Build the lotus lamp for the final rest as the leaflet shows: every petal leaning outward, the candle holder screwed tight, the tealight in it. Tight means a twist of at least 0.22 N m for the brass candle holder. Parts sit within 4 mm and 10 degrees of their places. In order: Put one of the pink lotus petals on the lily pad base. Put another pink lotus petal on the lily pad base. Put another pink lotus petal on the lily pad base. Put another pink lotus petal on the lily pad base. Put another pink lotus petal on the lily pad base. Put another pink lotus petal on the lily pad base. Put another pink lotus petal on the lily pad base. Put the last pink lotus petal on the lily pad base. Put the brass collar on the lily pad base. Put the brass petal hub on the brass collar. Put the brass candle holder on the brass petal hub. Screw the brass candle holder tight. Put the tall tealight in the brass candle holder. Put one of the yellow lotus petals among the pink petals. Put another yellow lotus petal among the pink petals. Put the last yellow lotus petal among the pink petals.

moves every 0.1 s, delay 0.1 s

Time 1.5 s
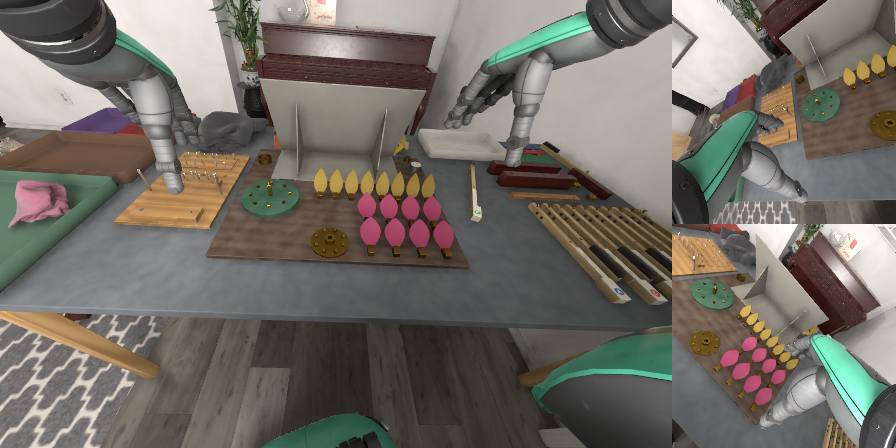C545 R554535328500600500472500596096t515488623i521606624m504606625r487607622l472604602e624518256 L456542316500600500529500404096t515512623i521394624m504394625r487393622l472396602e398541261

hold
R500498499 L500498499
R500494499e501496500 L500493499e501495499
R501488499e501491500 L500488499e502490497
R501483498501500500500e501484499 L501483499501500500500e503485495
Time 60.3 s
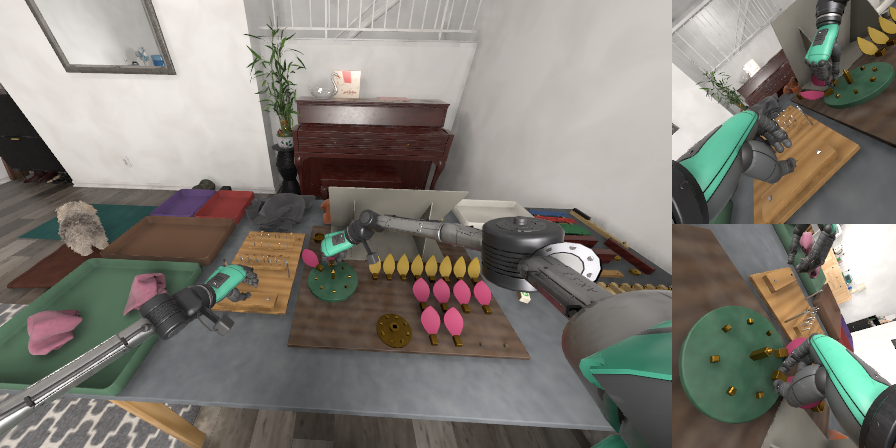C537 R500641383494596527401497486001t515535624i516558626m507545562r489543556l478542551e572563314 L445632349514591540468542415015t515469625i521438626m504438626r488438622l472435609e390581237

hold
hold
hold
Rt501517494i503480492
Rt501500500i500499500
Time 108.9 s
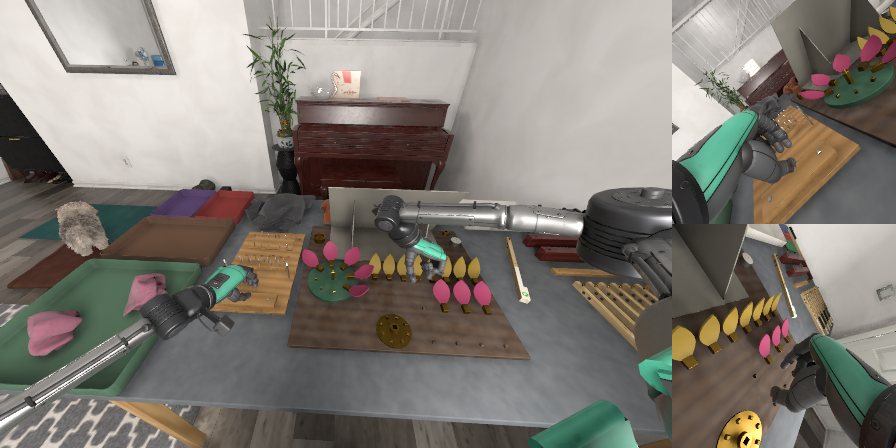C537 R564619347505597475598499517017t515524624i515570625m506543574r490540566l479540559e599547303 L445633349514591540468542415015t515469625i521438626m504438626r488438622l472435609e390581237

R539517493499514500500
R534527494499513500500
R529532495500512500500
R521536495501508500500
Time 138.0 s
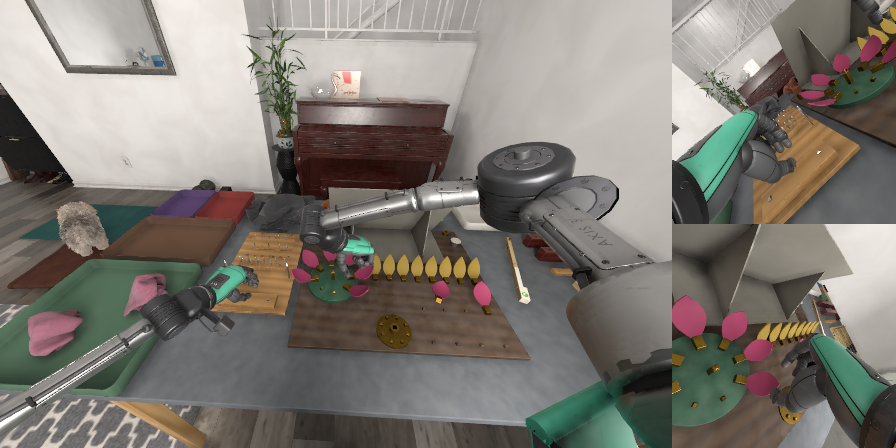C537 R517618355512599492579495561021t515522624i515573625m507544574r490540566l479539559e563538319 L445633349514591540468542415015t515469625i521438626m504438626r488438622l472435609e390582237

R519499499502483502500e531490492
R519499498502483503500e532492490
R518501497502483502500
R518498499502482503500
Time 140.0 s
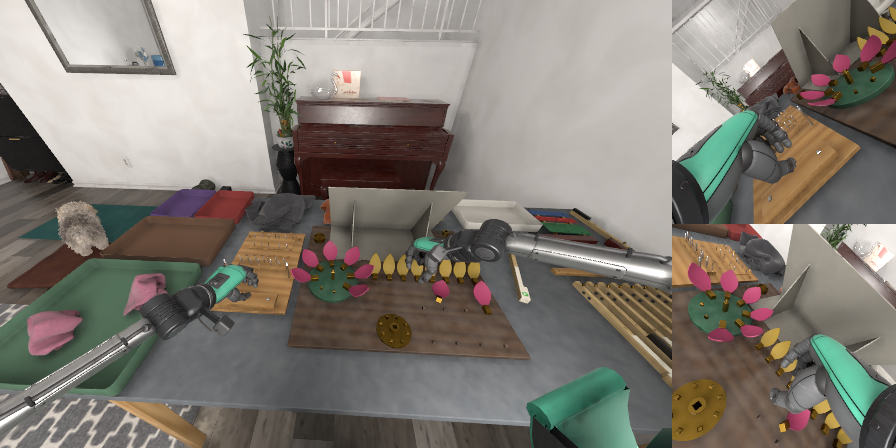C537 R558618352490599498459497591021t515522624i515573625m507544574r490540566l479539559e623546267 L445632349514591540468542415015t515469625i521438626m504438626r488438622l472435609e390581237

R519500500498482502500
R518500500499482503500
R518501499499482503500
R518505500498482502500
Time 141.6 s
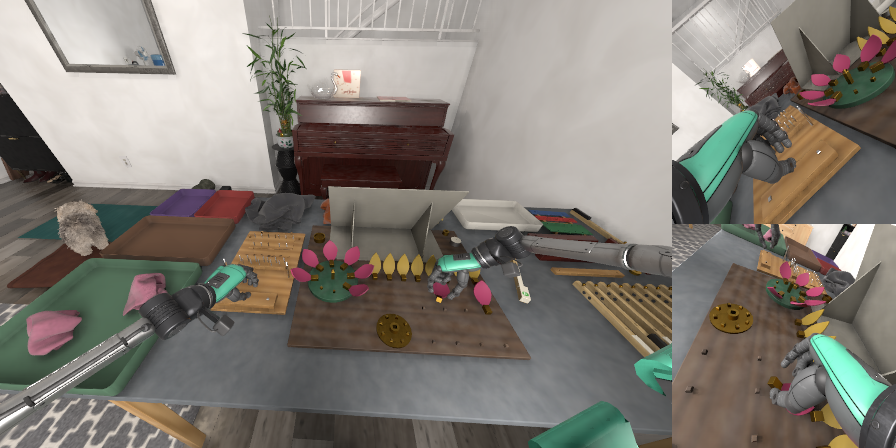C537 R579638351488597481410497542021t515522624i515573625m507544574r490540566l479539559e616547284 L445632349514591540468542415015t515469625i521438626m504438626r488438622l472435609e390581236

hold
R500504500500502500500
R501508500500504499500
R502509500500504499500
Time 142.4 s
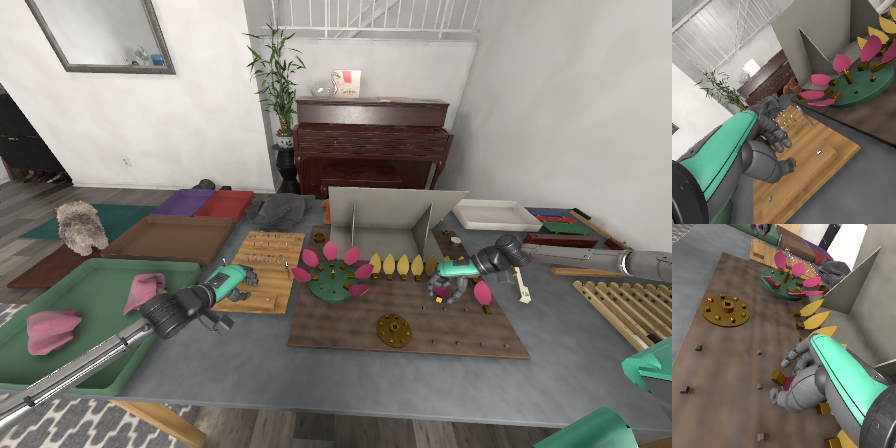C537 R580644351488598483413498550021t515522624i515573625m507544574r490540566l479539559e616548284 L445632349514591540468542415015t515469625i521438626m504438626r488438622l472435609e390581236

hold
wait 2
Rt500506500i500495500
hold
Rt500505500i500495500
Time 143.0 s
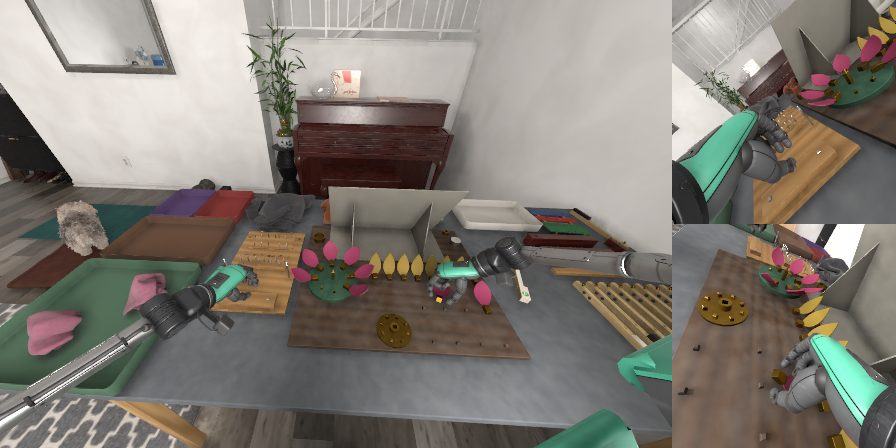C537 R580644351488598483414498551017t515525624i515570626m507544574r490540566l479539559e616548284 L445632349514591540468542415015t515469625i521438626m504438626r488438622l472435609e390581236

Rt500505500i500494500
Rt500504500
Rt500504500i500494500
Rt500504500i500494500
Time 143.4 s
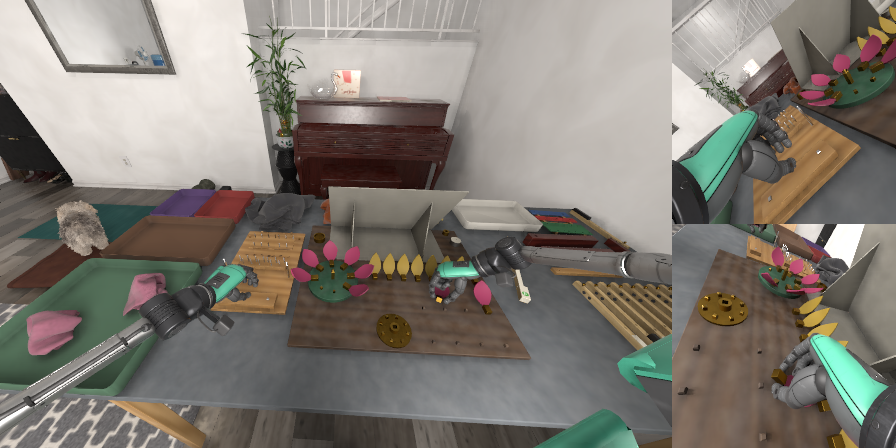C537 R580644351488598483414498551009t515530624i515565626m507544574r490540566l479539559e616548284 L445632349514591540468542415015t515469625i521438626m504438626r488438622l472435609e390581236

Rt500504500i501494500
Rt500505500i501494500
Rt500505498i501494498
Rt501514495i502485494m500500497r500500497l500501498
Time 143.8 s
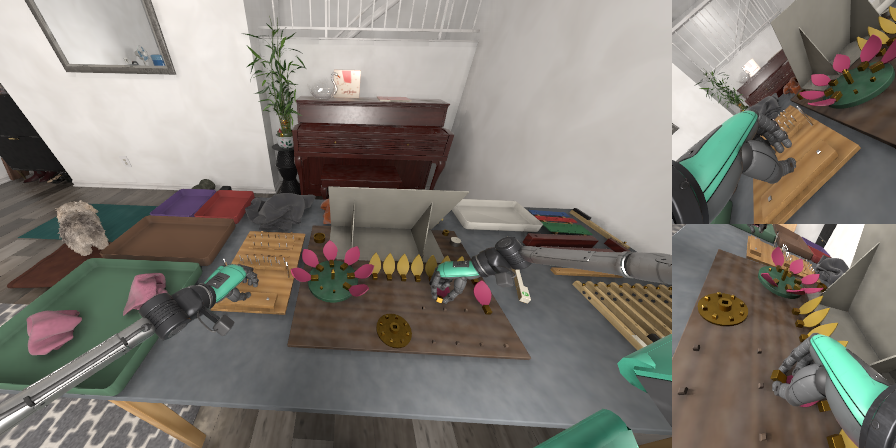C537 R580644351488598483414498551003t515533625i516560627m507544574r490540566l479539559e616548284 L445632349514591540468542415015t515469625i521438626m504438626r488438622l472435609e390581236

Rt502523490i504477489l501500497
Rt503525490i505476489m500500497r500500497l501501497
Rt503526490i504476489m500500497r500500497l501501498
Rt504525490m500500497r500500497l500500498
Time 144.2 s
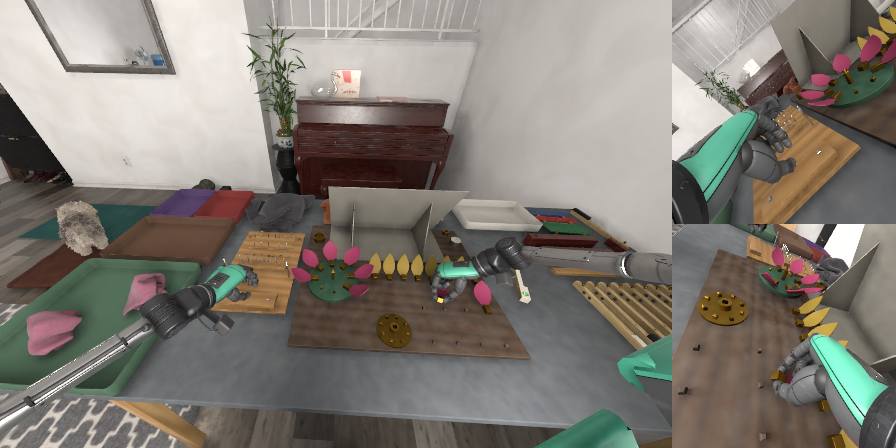C537 R580644351488598483414498551001t515534624i517558625m507544571r490540563l479539556e616548284 L445632349514591540468542415015t515469625i521438626m504438626r488438622l472435609e390581236

Rm500500497r500500497l500500498
Rm500500497r500500497l500500498
R500497500
R500492500m500500497r500501497l500501498
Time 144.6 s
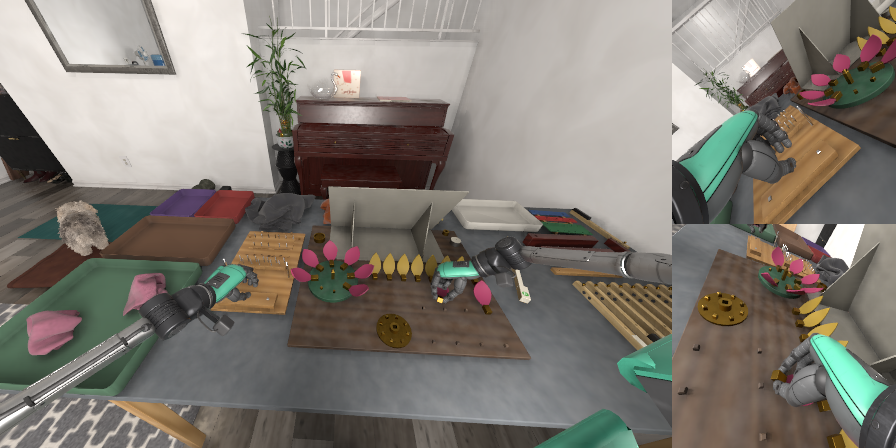C537 R580644351488598483414498551001t515534624i516558625m507544567r490540559l479540553e616548284 L445632349514591540468542415015t515469625i521438626m504438626r488438622l472435609e390581236

R500489501
R500488500m500500497
R500490500
Rm500501498r500501499l500501499
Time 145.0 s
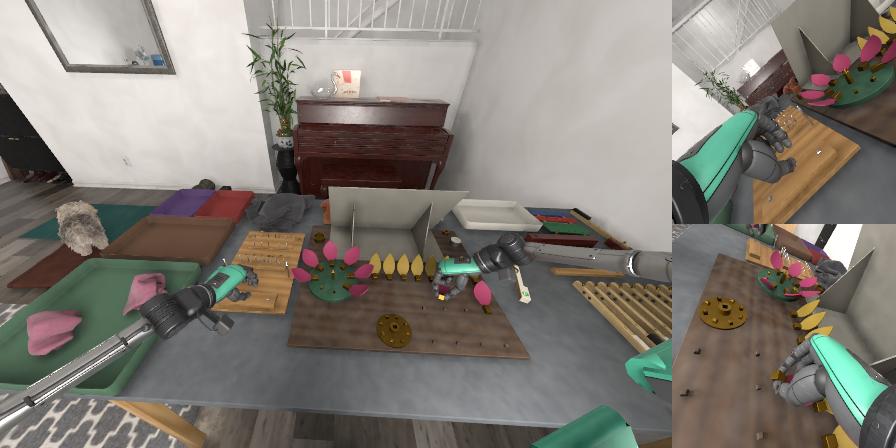C537 R580640351488598483414498551001t515534624i516558625m507544564r490541557l479541552e617547282 L445632349514591540468542415015t515469625i521438626m504438626r488438622l472435609e390581236

hold
hold
R500489500r499502499
R500478499
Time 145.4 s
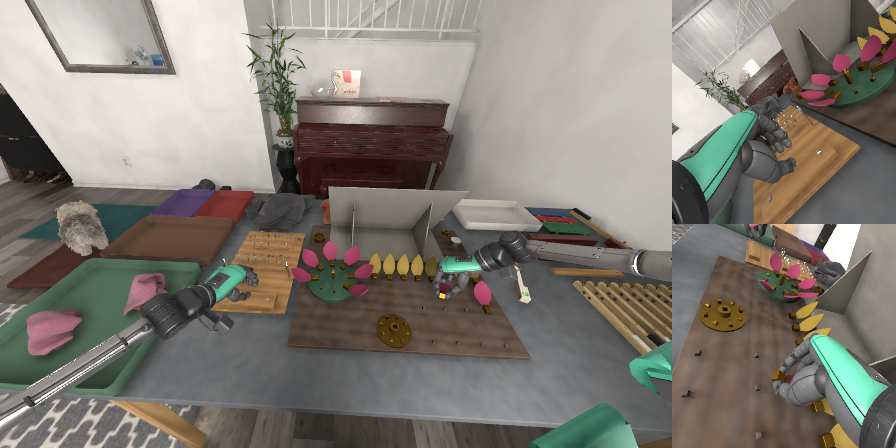C537 R581639351488598483414498551002t515534624i516558625m507545563r490542556l478542551e618547281 L445632349514591540468542415015t515469625i521438626m504438626r488438622l472435609e390581236

R497469500501502500500
R493466501501505499500
R488471500501510498500
R484477499502515498500
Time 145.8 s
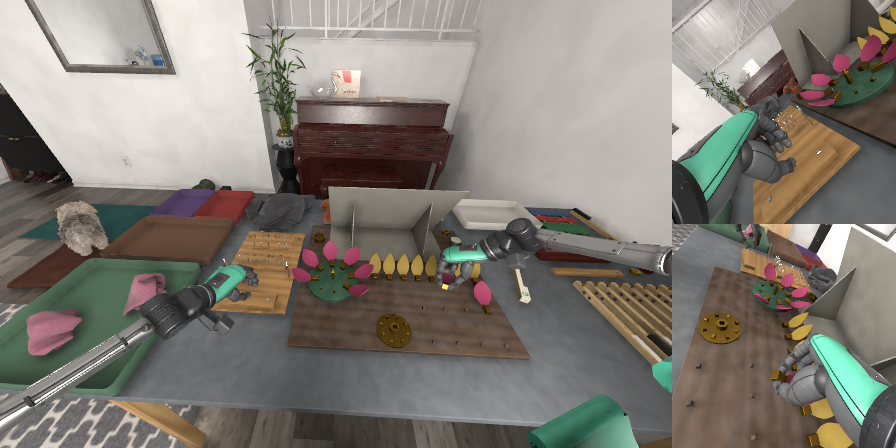C537 R579628352488598484416498554002t515534624i516558625m507545563r489543556l478542551e620545275 L445632349514591540468542415015t515469625i521438626m504438626r488438622l472435609e390581236

R482480499503517498500
R481481498503518497500
R481484499503518497500
R481488500503517497500t505525490
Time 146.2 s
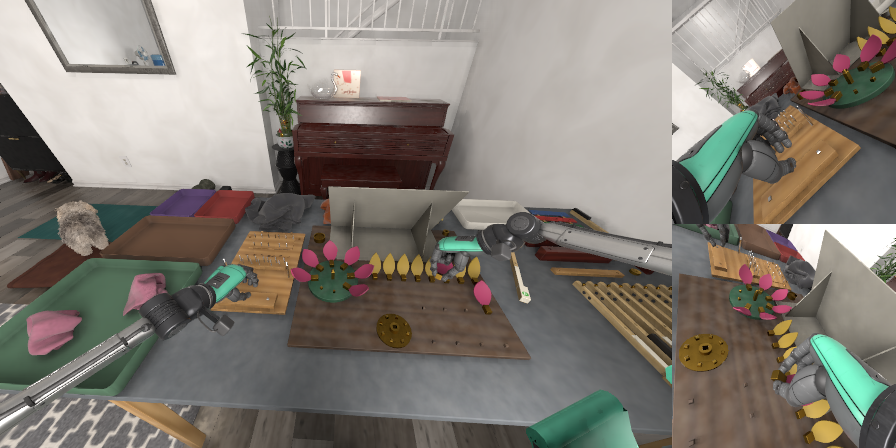C537 R572619352489599491432499573002t515534624i516558625m507545563r489543556l478542551e624544266 L445632349514591540468542415015t515469625i521438626m504438626r488438622l472435609e390581236

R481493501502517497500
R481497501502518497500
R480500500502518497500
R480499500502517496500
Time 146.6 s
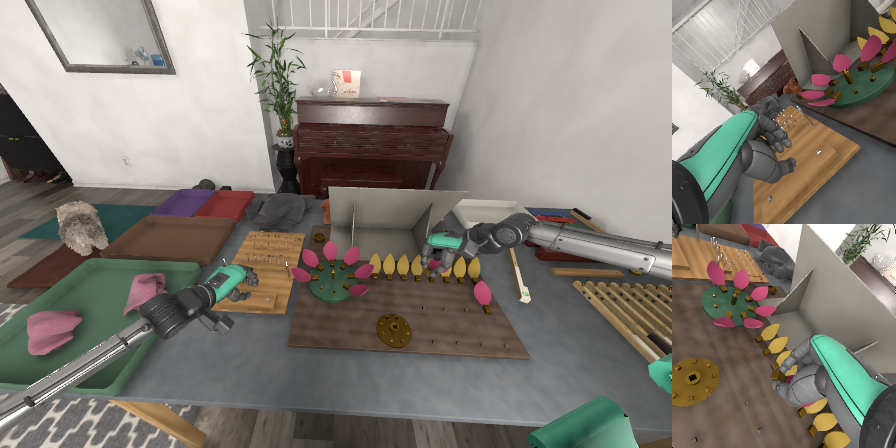C537 R563615352493600498456499590002t516534624i516558625m507545563r489543556l478542551e624544266 L445632349514591540468542415015t515469625i521438626m504438626r488438622l472435609e390581236

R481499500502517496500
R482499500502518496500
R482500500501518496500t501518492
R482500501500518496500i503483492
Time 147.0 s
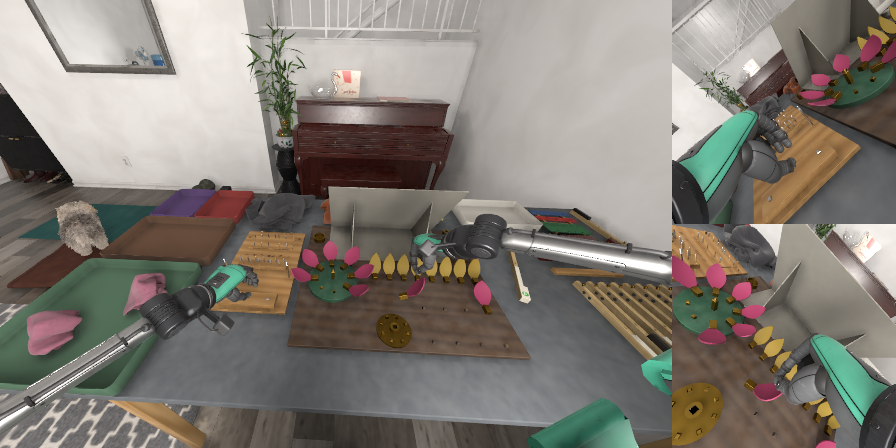C537 R556615352497600501477498597000t517541622i517550623m507545563r489543556l478542551e622544271 L445632349514591540468542415015t515469625i521438626m504438626r488438622l472435609e390581237

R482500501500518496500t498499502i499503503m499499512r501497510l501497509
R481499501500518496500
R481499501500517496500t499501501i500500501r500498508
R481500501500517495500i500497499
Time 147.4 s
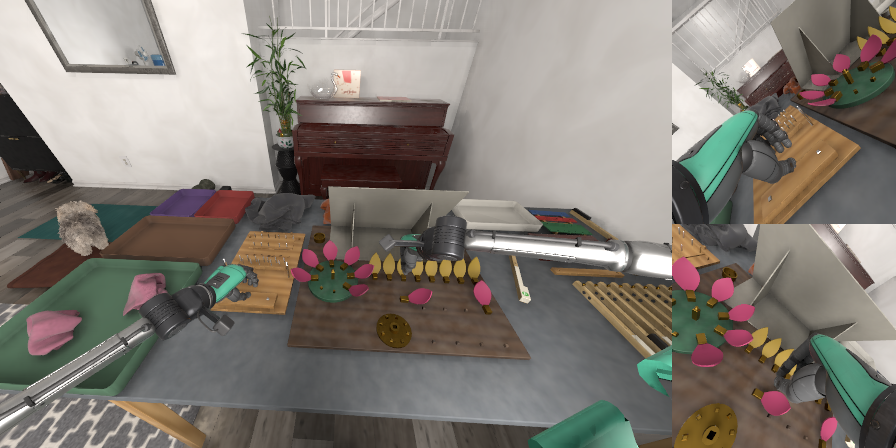C537 R547615353504600501507499600000t515539624i516553626m506544573r490540565l479539559e614545287 L445632349514591540468542415015t515469625i521438626m504438626r488438622l472435609e390581236

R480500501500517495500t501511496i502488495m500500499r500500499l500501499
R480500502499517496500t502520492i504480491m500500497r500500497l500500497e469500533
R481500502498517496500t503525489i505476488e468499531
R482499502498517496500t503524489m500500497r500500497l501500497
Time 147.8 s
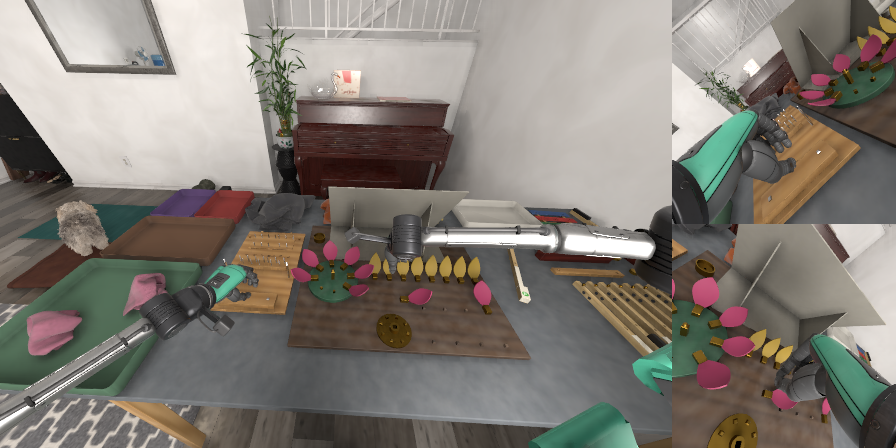C537 R540616353510600499529498596000t515541624i517551625m506544573r490540564l479539558e605546298 L445633349514591540468542415015t515469625i521438626m504438626r488438622l472435609e390581237

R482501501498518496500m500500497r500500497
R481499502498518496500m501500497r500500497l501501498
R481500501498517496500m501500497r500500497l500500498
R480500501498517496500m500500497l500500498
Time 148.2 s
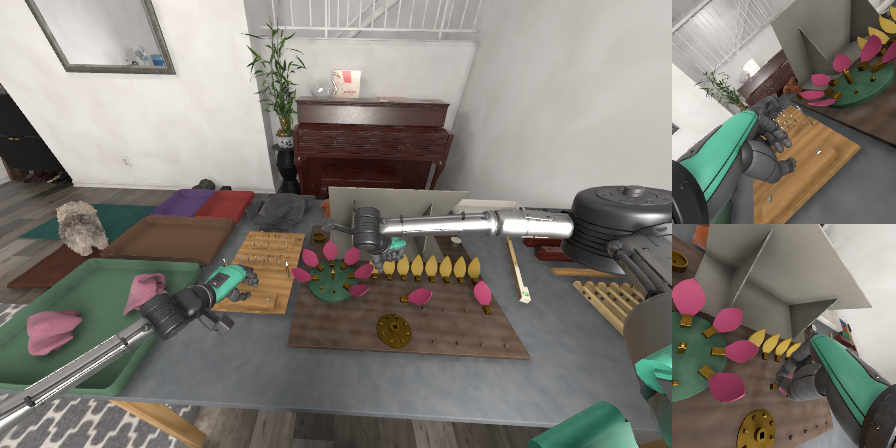C537 R532615354514599493553498585000t514542623i517550625m506544569r490540561l480539555e591547309 L445632349514591540468542415015t515469625i521438626m504438626r488438622l472435609e390581236

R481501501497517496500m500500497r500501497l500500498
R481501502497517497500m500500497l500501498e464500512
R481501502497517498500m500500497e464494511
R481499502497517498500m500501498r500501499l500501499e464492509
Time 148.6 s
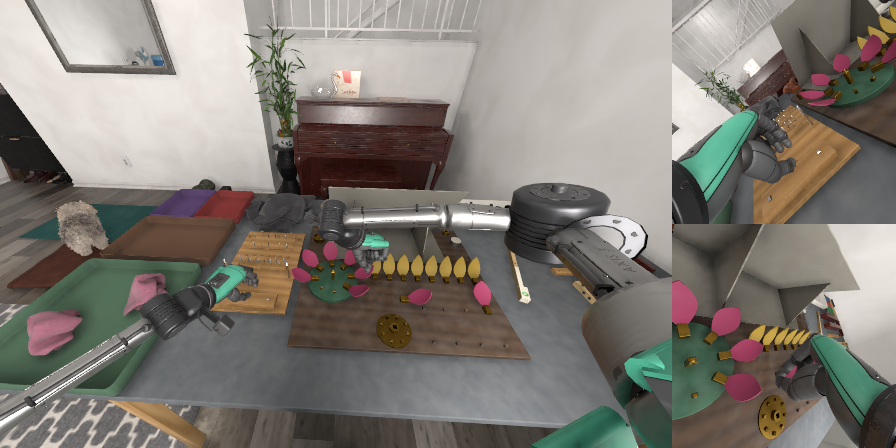C537 R524616354517597485573498568000t514542623i517550625m507544565r490541558l479540552e575550316 L445633349514591540468542415015t515469625i521438626m504438626r488438622l472435609e390582237

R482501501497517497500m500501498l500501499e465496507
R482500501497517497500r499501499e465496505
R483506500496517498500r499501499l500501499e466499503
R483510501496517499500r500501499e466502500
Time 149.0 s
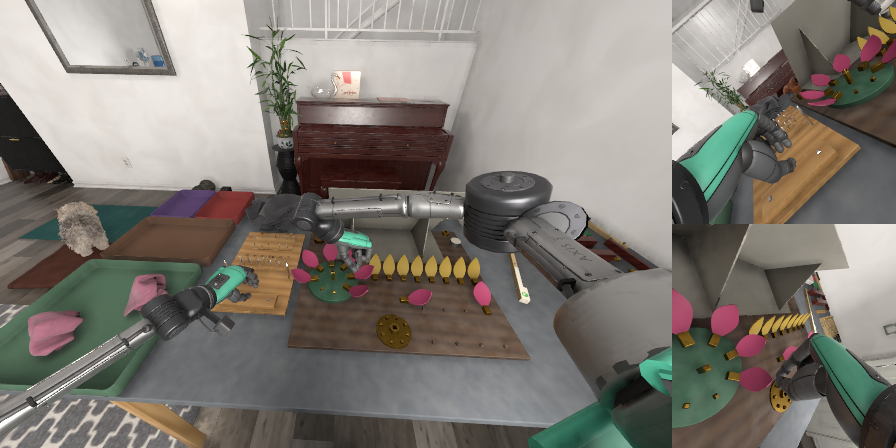C537 R516616355515596476588498547000t514542623i517550625m507545563r490542557l479541551e560547319 L445633349514591540468542415015t515469625i521438626m504438626r488438622l472435609e390582237

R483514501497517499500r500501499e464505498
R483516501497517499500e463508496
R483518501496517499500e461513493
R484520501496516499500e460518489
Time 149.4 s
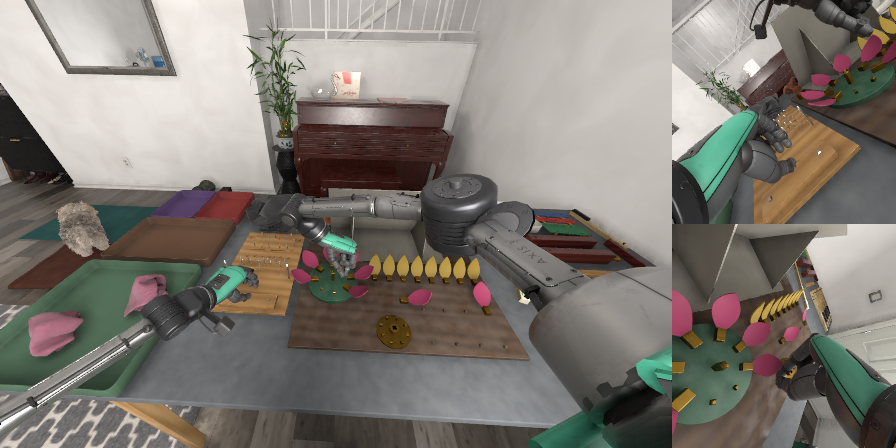C537 R508622355510594467597498523000t514542623i517550625m507545562r490543556l478542550e544550318 L445633349514591540468542415015t515469625i521438626m504438626r488438622l472435609e390582237

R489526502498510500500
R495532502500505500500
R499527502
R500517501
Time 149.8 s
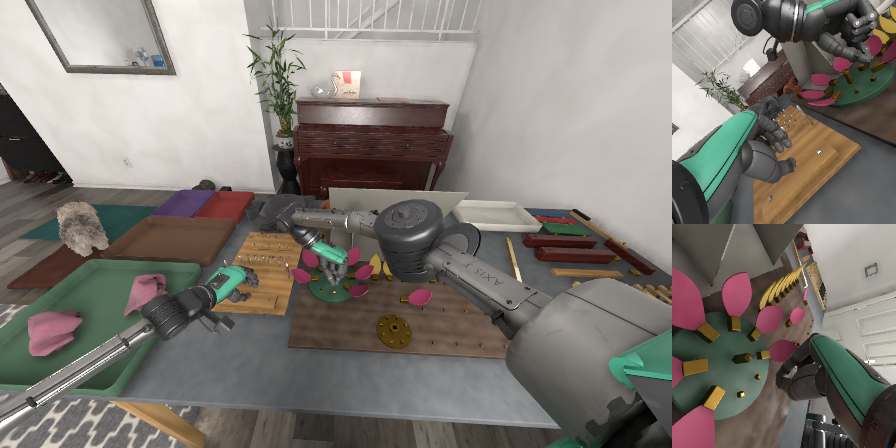C537 R503635355505592462600497506000t514542623i517550625m507545562r490543556l478542550e526561311 L445633349514591540468542415015t515469625i521438626m504438626r488438622l472435609e390582237

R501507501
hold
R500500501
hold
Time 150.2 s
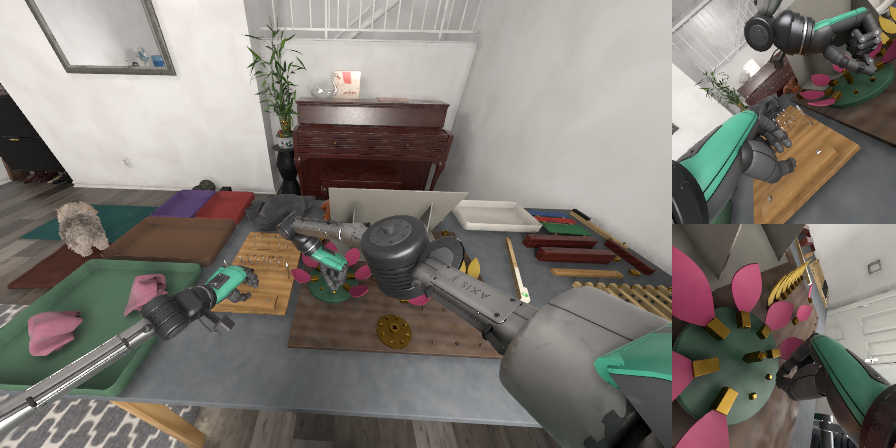C537 R503638355505593463600497506000t514542623i517550625m507545562r490543556l478542550e525562311 L445633349514591540468542415015t515469625i521438626m504438626r488438622l472435609e390582237

hold
R500489500t504522490i504478489
R500478500t503513494i503487493m500500502r500499502l500499501
R503470499500498500500t502495499i500505499m500499507r500499504l501499503
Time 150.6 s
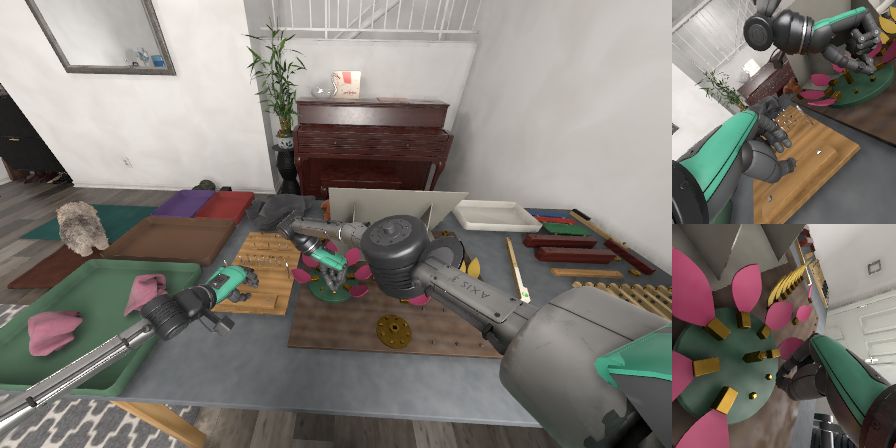C537 R502637355505593463600497506000t514542623i517550625m507545562r490543556l478542550e526561311 L445633349514591540468542415015t515469625i521438626m504438626r488438622l472435609e390582237

R506467498500495500500t501482501i497519501m500500508r500498508l501497506
R512472498500490500500t500482501i495519501m500498508r500499505l501498507e531474513
R518482498501486501500m500500505e532473511
R521489498501484501500r500500502e531475507
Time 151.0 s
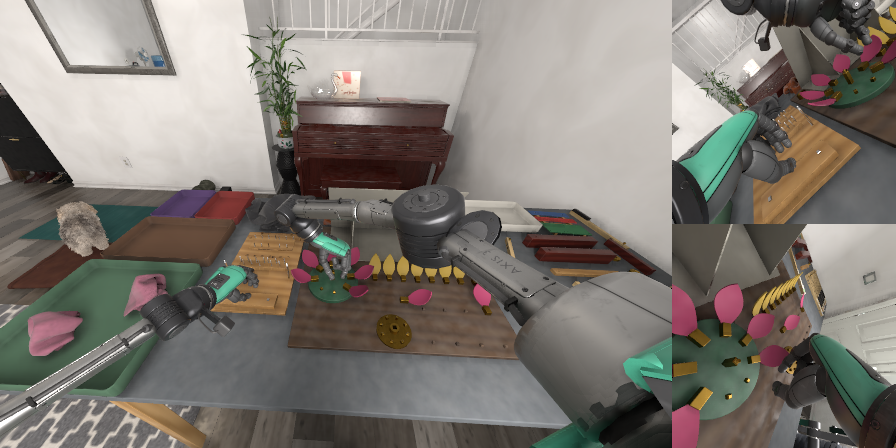C537 R505624355508593464599497514011t515529624i516566626m507544571r490540562l479539556e538551317 L445633349514591540468542415015t515469625i521438626m504438626r488438622l472435609e390581237

R521492497501483501500m500500502l500500501e528479505
R520497497501483500500r500500502l500500501e527485503
R520499497500483500500r500500502e527488501
R519499499500483501500
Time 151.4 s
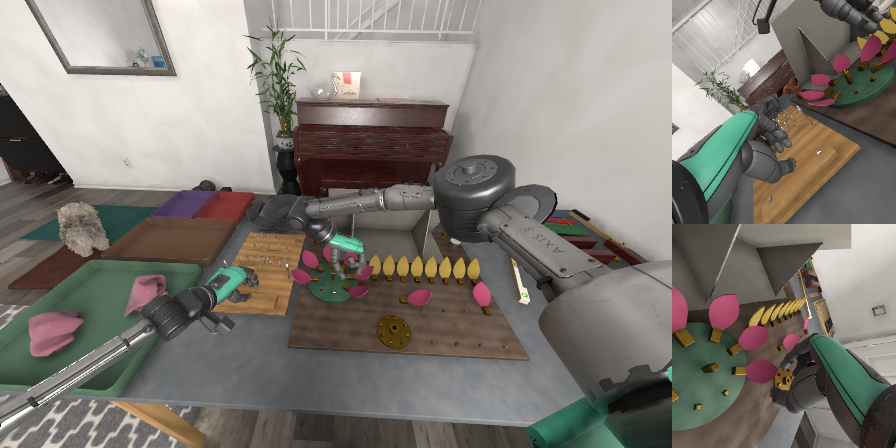C537 R514621354515594469592498539018t515523624i516570625m507544574r490540564l479539559e551542320 L445633349514591540468542415015t515469625i521438626m504438626r488438622l472435609e390582237

R519499499501483501500
R520500498501483501500
R521500498501483501500
R521500498501483501500
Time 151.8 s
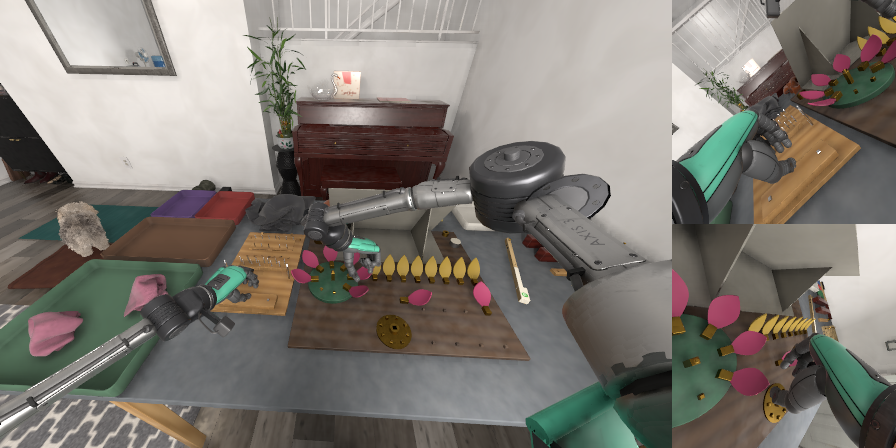C537 R523621354521594475579499561018t515523624i516570625m507543575r490540566l479539559e563538319 L445633349514591540468542415015t515469625i521438626m504438626r488438622l472435609e390582237

R521500498501483501500
R521500498501483502500
R521500498500483502500
R521500497500483501500e536502486
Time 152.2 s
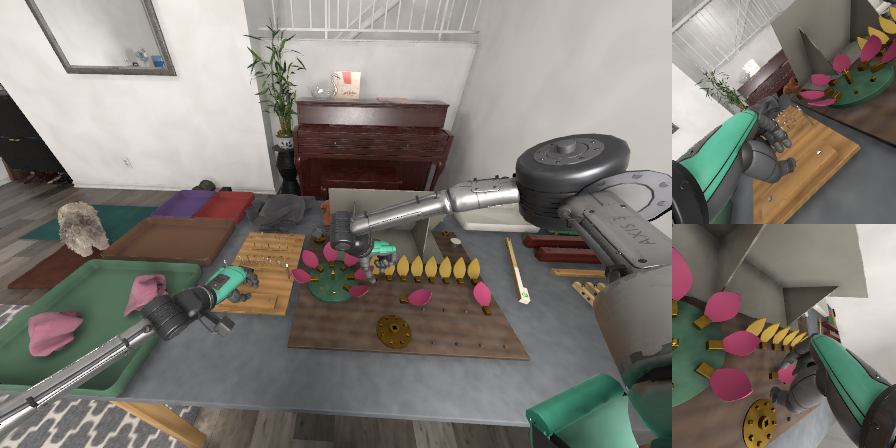C537 R532621353525595482561499579018t515523624i516570625m507543575r490540566l479539559e576535315 L445633349514591540468542415015t515469625i521438626m504438626r488438622l472435609e390582237

R521500497501483501500e538508483
R521501496501483502500e538510480
R521503496500484502500e538511477
R521510497500484502500e535514476
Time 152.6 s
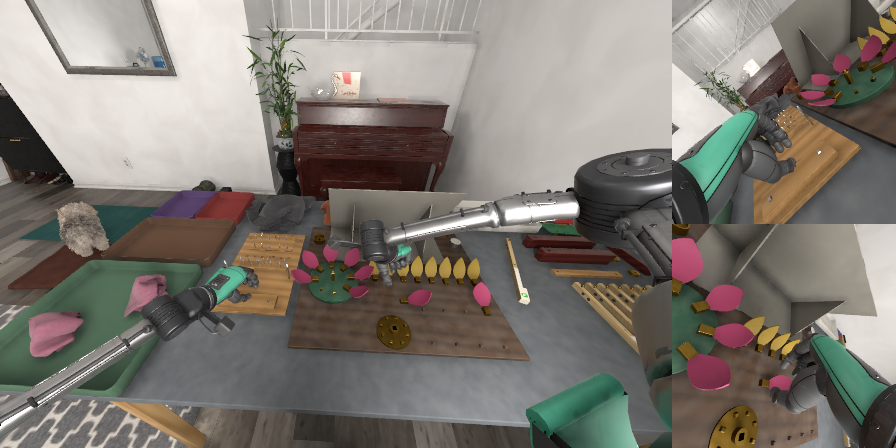C537 R541621352526596490538500592018t515523624i516570625m507543575r490540566l479539559e592537308 L445633349514591540468542415015t515469625i521438626m504438626r488438622l472435609e390582237

R521516499501483502500e530512476
R520523499500484501500e525515477
R517527500500486501500e518514482
R511534500500492501500
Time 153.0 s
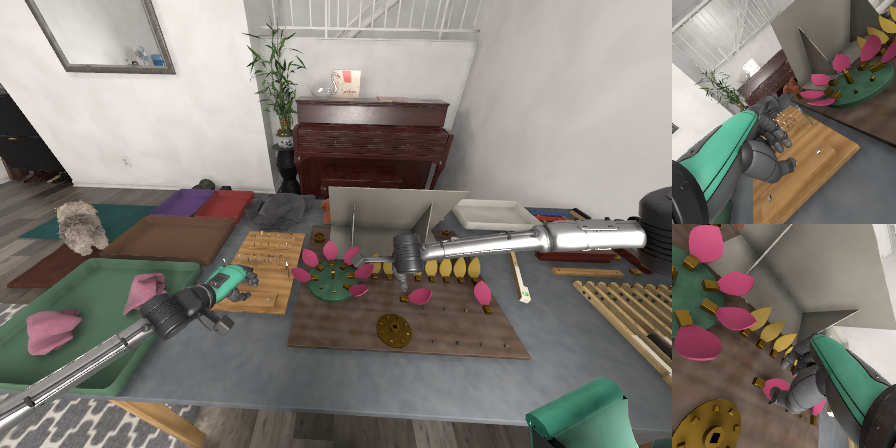C537 R551629352526597496512500599018t515523624i516570625m507543575r490540566l479539559e607544296 L445633349514591540468542415015t515469625i521438626m504438626r488438622l472435609e390581237

R504537500
R500528501e494513505
R500518501e497511502
R501508500
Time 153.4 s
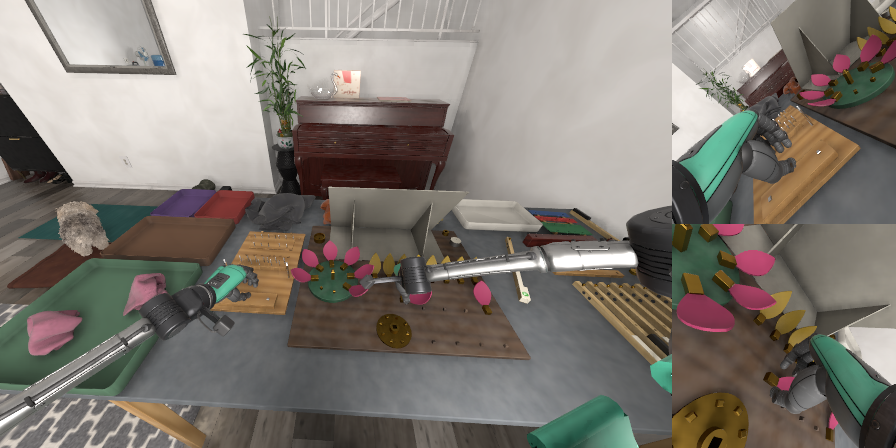C537 R553641352526597498507501600018t515523624i516570625m507543575r490540566l479539559e605548297 L445632349514591540468542415015t515469625i521438626m504438626r488438622l472435609e390581236

hold
R500500500
hold
hold
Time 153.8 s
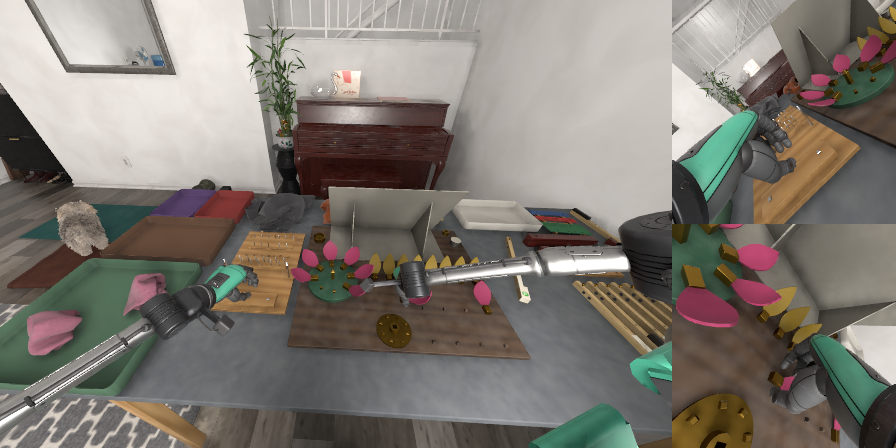C537 R553643352525597498507500600018t515523624i516570625m507543575r490540566l479539559e605549298 L445632349514591540468542415015t515469625i521438626m504438626r488438622l472435609e390581237

R501501499
R502503498
R502505498
R501505499
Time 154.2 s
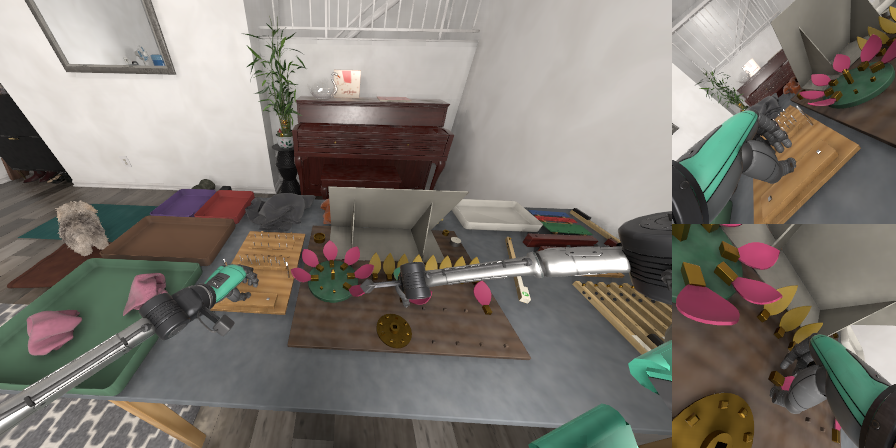C537 R554644351525597498507500600018t515523624i516570625m507543575r490540566l479539559e605550298 L445632349514591540468542415015t515469625i521438626m504438626r488438622l472435609e390581237

R500503499
hold
hold
Rt500504500i500495500
Rt499510500i500489500
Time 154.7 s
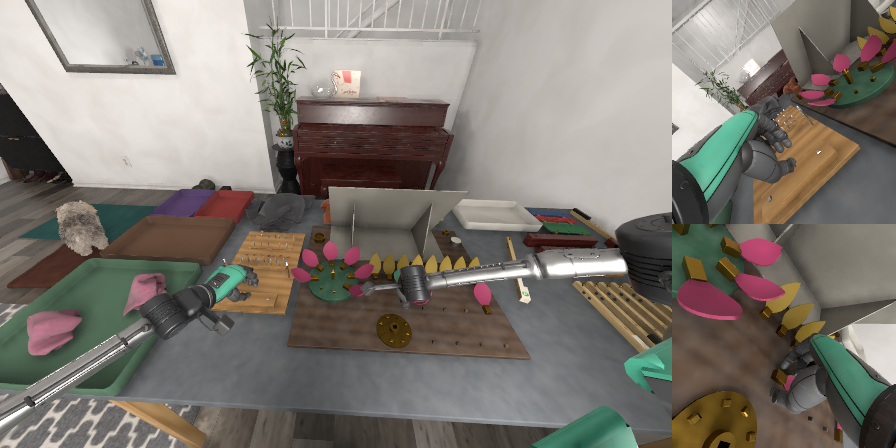C537 R554645351525597498507500600018t515523624i515570625m507543575r490540566l479539559e605550298 L445632349514591540468542415015t515469625i521438626m504438626r488438622l472435609e390581236

Rt499511500i500489500
Rt500503500i500495499m500500499
Rt502514496i503485495m500500497r500500498l500501498
Rt503524491i505476490r500500497
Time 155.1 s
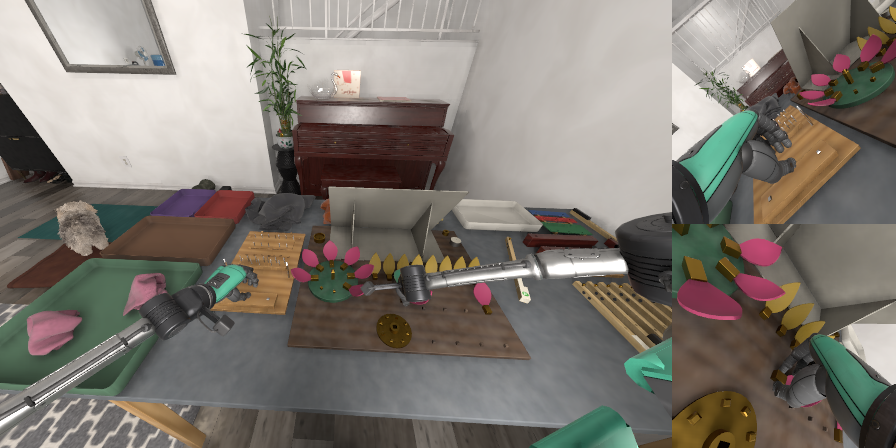C537 R554645351525597498507500600004t515532624i516561625m507543574r490540566l479539559e605550298 L445632349514591540468542415015t515469625i521438626m504438626r488438622l472435609e390581236

Rt502519493i503482493m500500497r500500497l501500497
Rt501514495i502487495m500500497r500500497l501500498
Rt501513496i502488496m500500497r500500497l501500498
Rt501512496m500500497r500500497l500500498
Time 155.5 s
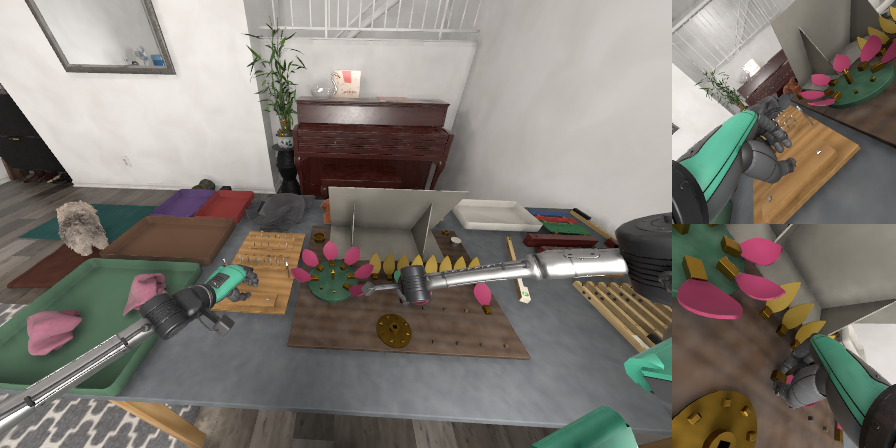C537 R554646351525597498507501600002t515534624i516558625m507544571r490540562l479539556e605550298 L445632349514591540468542415015t515469625i521438626m504438626r488438622l472435609e390581236

Ri502489496m500500497r500500497l500500498
R500497500t501510497m500500497l500500498
R500492500i502490496m500500497r500501497l500501498
R500489500i501490497m500500497l500501498
